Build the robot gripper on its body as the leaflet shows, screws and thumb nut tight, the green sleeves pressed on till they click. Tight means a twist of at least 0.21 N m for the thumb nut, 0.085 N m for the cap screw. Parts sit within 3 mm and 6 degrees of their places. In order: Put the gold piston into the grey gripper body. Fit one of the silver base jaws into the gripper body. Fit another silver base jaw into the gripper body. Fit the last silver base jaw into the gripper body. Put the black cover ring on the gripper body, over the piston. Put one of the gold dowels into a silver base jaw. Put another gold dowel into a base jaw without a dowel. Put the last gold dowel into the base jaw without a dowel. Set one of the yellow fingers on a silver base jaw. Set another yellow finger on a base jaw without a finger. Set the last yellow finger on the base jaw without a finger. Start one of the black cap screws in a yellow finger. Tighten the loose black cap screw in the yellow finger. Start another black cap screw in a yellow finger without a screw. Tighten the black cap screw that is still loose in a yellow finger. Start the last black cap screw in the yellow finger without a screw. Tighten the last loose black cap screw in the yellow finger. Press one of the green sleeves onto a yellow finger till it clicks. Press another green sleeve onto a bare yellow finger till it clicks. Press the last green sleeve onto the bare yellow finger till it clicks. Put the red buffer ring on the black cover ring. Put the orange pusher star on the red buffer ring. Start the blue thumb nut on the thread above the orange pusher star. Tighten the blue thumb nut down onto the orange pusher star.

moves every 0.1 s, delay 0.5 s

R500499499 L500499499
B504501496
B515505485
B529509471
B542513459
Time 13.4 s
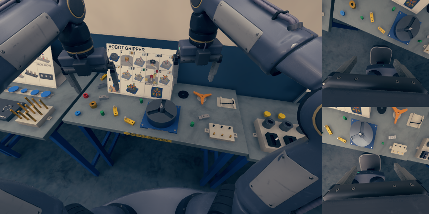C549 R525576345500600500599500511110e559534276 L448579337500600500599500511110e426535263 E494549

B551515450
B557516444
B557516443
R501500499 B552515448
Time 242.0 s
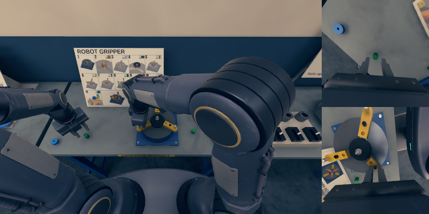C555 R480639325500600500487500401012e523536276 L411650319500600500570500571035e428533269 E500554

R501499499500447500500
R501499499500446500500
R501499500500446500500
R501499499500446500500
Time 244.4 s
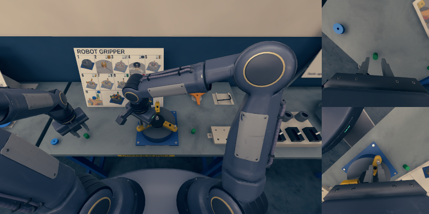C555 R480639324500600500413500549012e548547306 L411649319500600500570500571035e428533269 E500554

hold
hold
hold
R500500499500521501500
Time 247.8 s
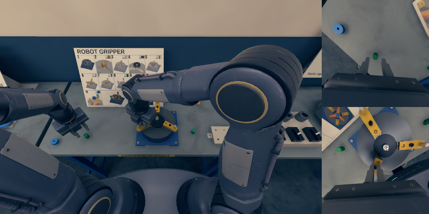C555 R480639325500600500581500441008e531536283 L411649319500600500570500571035e428533269 E500554

hold
hold
hold
hold
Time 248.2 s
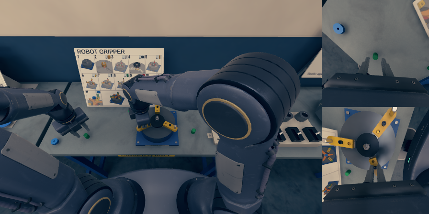C555 R480639325500600500517500401009e525536278 L411649319500600500570500571035e428533269 E500554

hold
R503484499
R508470499500498500522
R524469499500492500500
R540477500500487500500
R552488501500483500500
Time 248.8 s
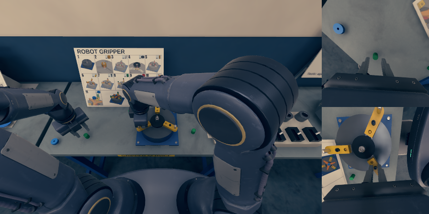C555 R481639325500600501505501400013e524536277 L411649319500600500570500571035e428533269 E500554

R555497500500482500500
R555501499500482499500
R556501500500482499500
R556501500500482499500
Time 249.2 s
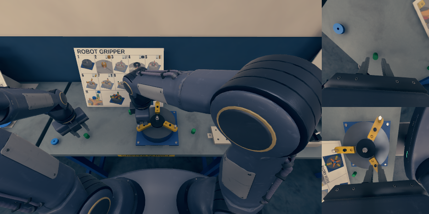C555 R485630325500600501510501401013e531533274 L411650319500600500570500571035e428533269 E500554

R556501500500482500500
R555501500500482500500
R556501500500482499500
R556501500500482499500
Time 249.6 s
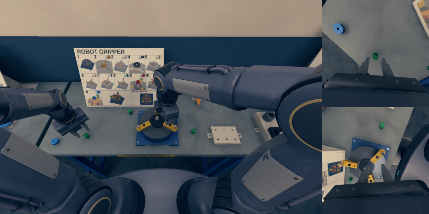C555 R507628325500600501535501406035e550530271 L411649319500600500570500571035e428533269 E500554

R556501500500481499500
R555501500500481499500
R553502500500482499500 L500501499
R542507500500487499500 L500509499
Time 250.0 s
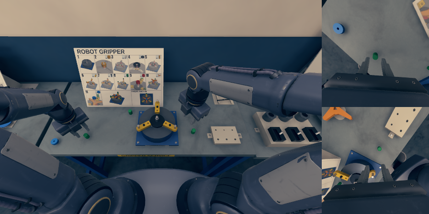C555 R530628326499600501559501419035e565531266 L410649319500600500570500571035e428533269 E500554

R528512500500491499500 L500518498
R513512500 L499521498
R504507499 L499518499
R500502499500500500500 L500511499
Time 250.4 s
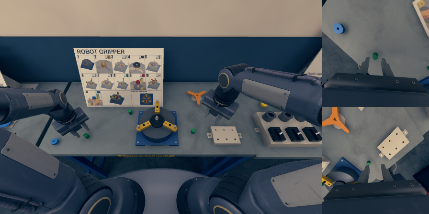C555 R554629326499600501579501438035e574533260 L410649319500600500570500571035e428533269 E500554

R500500499
hold
L500499499500500500465
L500499499
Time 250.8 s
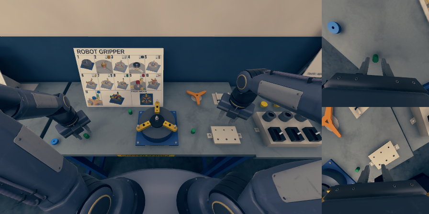C555 R567633326500600500587500450035e575533260 L410656319500600500570500571035e429534276 E500554

hold
hold
hold
hold
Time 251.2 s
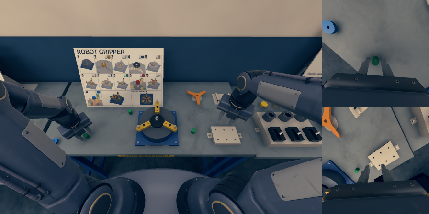C555 R567634326500600500587500450035e575533261 L410659319500600500570500571035e429535279 E500554

hold
hold
L508487499500501500500
L518474500500502500500
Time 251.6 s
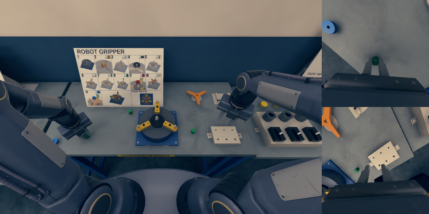C555 R567634327500600500587500450035e575533261 L410658319500600499570500571018e429535279 E500554

L533471500500504500500
L545474500500505500500
L551477500500506500500
L553477500500506500500
L552477500500506499500
L552477500500506499500
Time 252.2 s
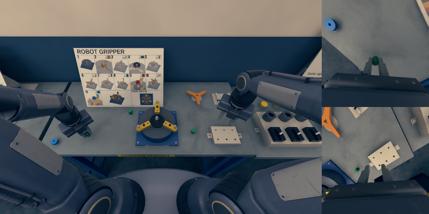C555 R567634326500600500587500450035e575533261 L416652320500600500572500569018e429533273 E500554

L553477500500506499500
L552478500500506500500
L553477500500506499500
L550479500499506499500
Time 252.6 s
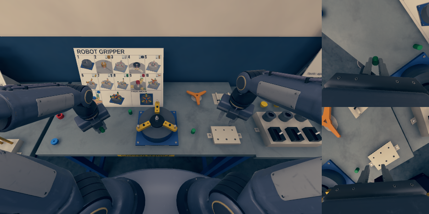C555 R567634327500600500587500450035e574533261 L437642320499600500578501563018e428532262 E500554

L540489500499505499500
L528500500500504499500
L514505500
L504505499
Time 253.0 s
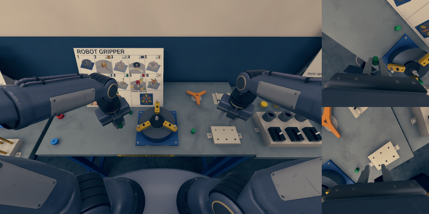C555 R567634327500600500587500450035e574533261 L459632321499600500583501556018e431531261 E500554

L500502498500500500500
L499500499
hold
hold
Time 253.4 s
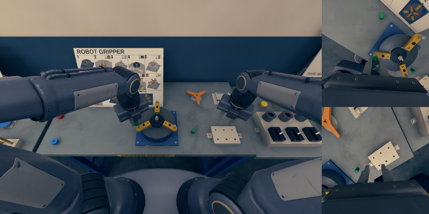C555 R567634327500600500587500450035e574533261 L474629321500600500586500550018e438530264 E500554

hold
hold
L500501499
L500503499e505499499
L500504498
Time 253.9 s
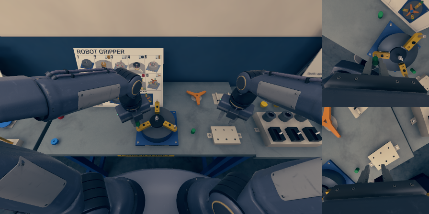C555 R567634327500600500587500450035e574533261 L475630321500600500586500550018e439530265 E500554

L500503498
L499502499
L499502499
L499502499
L500503499
L500503499
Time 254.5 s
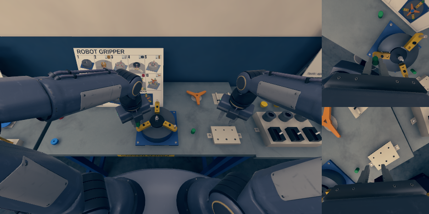C555 R567634327500600500587500450035e574533261 L475631321500600500587500550018e441530265 E500554

L500504499
L499504499
L499505499
L500505499
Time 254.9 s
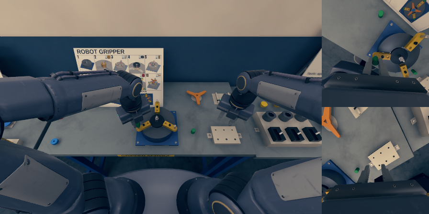C555 R567634327500600500587500450035e574533261 L475632321500600500586500550018e441530265 E500554

L500504499
L500503499
hold
hold
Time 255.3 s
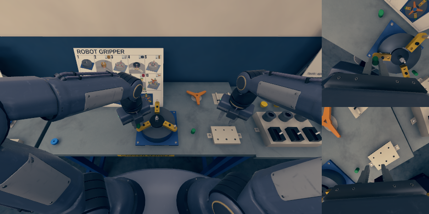C555 R567634327500600500587500450035e574533261 L475634321500600499586500550018e442530266 E500554

hold
L499502499
L499505499
L500506499
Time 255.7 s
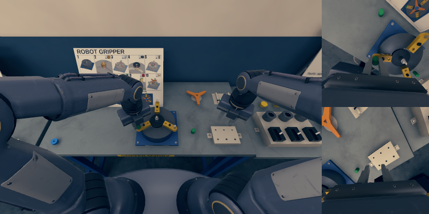C555 R567634327500600500587500450035e574533261 L475636321500600500586500550018e444530267 E500554

L500509499
L500512499
L501513499
L501511499
L500507499
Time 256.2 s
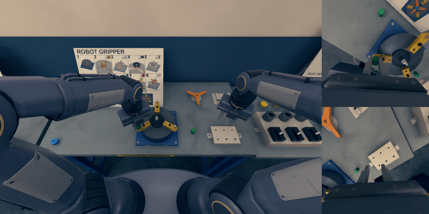C555 R567634327500600500587500450035e574533261 L475637321500600500586500550018e444530268 E500554

L500504499
L500501499
hold
hold
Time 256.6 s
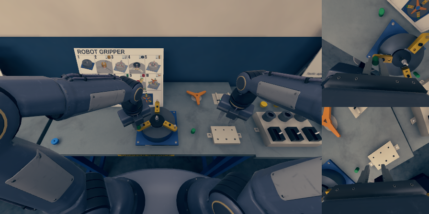C555 R567634327500600500587500450035e574533262 L475637322500600500586500550018e445530269 E500554

L500499499
hold
hold
hold
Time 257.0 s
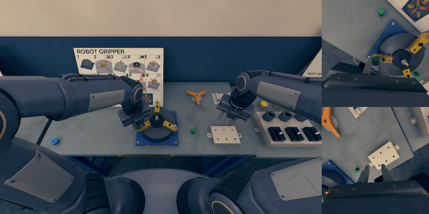C555 R567634327500600500587500450035e574533261 L475637321500600500586500550018e444530268 E500554

L500500499500500500510
R498499499 L499498499500500500509
R489495499 L499488499
R478494499 L496477500501499499517
R465505498 L481477505501495499500
R456518499 L464486510500490500500
R452525500 L456495514500487500500
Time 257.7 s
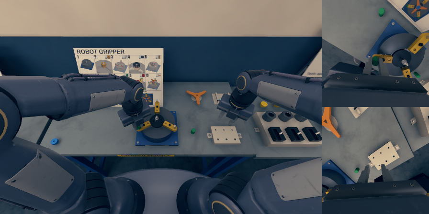C555 R567634327500600500587500450035e574533261 L475637321499600499586501550018e445530268 E500554

R454526500 L453499514500487500500
R465526499 L452500513500487500500
R480523499 L453500513500487501500
R490516499 L453500514500486501500
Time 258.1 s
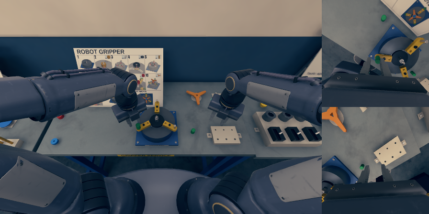C555 R556635327500600500587500450035e573532262 L469630323500600500584500554027e439530265 E500554

R497508499 L453500514500486501500
L453500514500486501500
L456501513501487500500
L467506510501491500500
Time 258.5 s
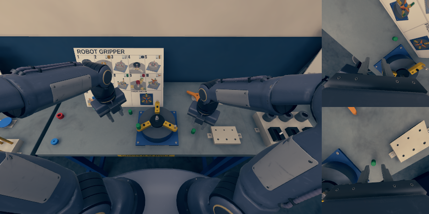C555 R540646326501600500587500450035e562532274 L450629329501600500572500570035e433531263 E500554

L479512506500494501500
L491511502
L498506500
L501502499501500500500
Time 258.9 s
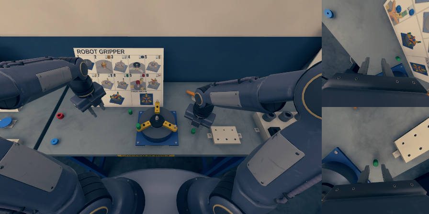C555 R538649326500600500587500450035e559533278 L430629335500600499556501583035e432532267 E500554

L501500499
hold
hold
R501510499
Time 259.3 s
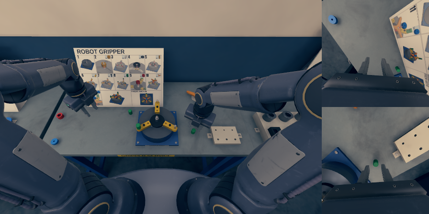C555 R538649326500600500587500450035e559533277 L422634337500600499550501587035e434532272 E500554

R501519499500499500500
R501522499
R500517499
R500510499
hold
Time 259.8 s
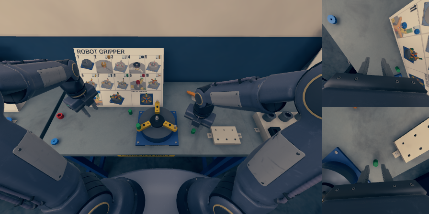C555 R538649326500600500587500450035e559533277 L422634337500600500550500587035e434532273 E500554

hold
R500499499500500500465
hold
hold
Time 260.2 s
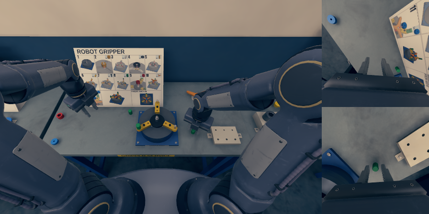C555 R538657326500600500587500451035e555534284 L422634337500600500550500587035e434532273 E500554

hold
R501500499
hold
hold
hold
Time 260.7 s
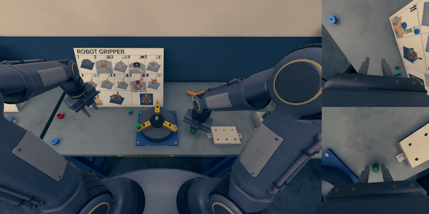C555 R538658326500600500587500451035e554535285 L422634337500600500550500587035e434532273 E500554

R500486499
R498471499
R492459497
R486456496
R476458494
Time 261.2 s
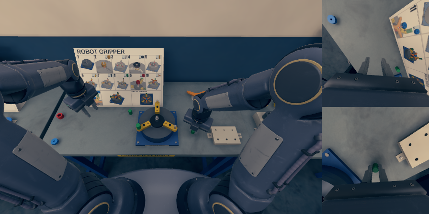C555 R538658326500600500587500451018e555535285 L422634337500600500550500587035e434532273 E500554

R468463493
R462468491
R460473491
R468486492
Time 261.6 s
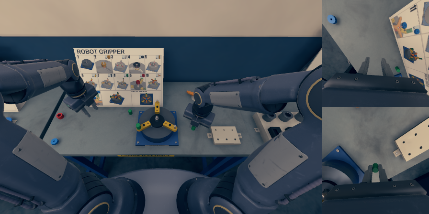C555 R536646326500600500587500451018e559532277 L422634337500600500550500587035e433532273 E500554

R478498494
R489504497
R497504499
R501503499
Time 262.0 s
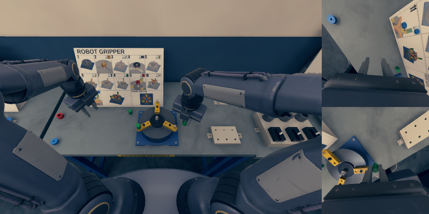C555 R522630323500600500587500451018e561531269 L422634337500600500550500587035e434532273 E500554

hold
hold
hold
R500500499
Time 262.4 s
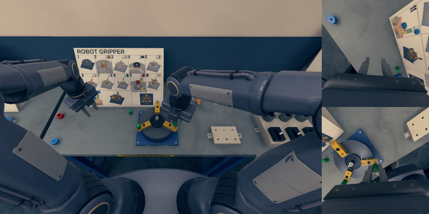C555 R514629321500600500587500451018e557530269 L422634337500600500550500587035e434532273 E500554

R500502499
R501504499
R501503499
R501502499
R500502499
R500503499
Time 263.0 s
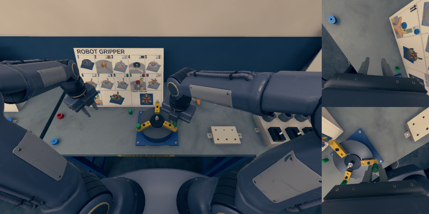C555 R514630321500600500587500451018e557530270 L422634337500600500550500587035e434532273 E500554

R500503499
R501503499
R501504499
R500504499
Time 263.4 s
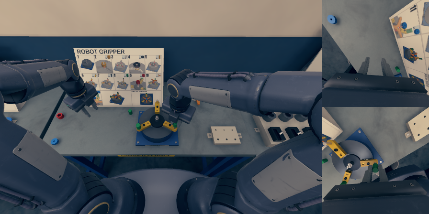C555 R514631321500600500587500451018e557531270 L422634337500600500550500587035e434532273 E500554

R500505499
R501505499
R501505499
R500503499
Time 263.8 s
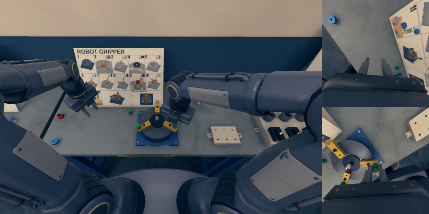C555 R514633321500600500587500451018e556531271 L422634337500600500550500587035e434532273 E500554

hold
hold
hold
R501502499
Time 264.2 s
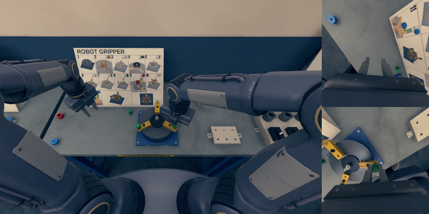C555 R514635321500600500587500451018e555531272 L422634337500600500550500587035e434532273 E500554

R501505499
R500507499
R500509500
R499512500
R499513500
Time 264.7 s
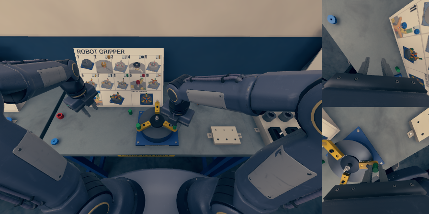C555 R514636321500600500587500451018e554531272 L422634337500600500550500587035e434532273 E500554

R499511500
R500507500
R500504500
R500501500
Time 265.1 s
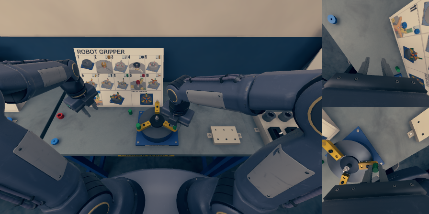C555 R514637322500600500587500451018e554531273 L422634338500600500550500587035e434532273 E500554

hold
hold
hold
R500499499
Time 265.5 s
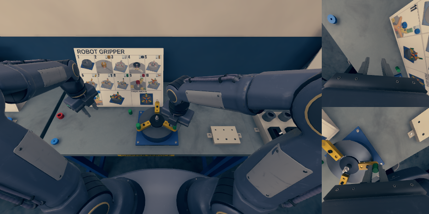C555 R514637322500600500587500451018e553531274 L422634338500600500550500587035e434532273 E500554

hold
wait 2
R501500499500500500510
hold
hold
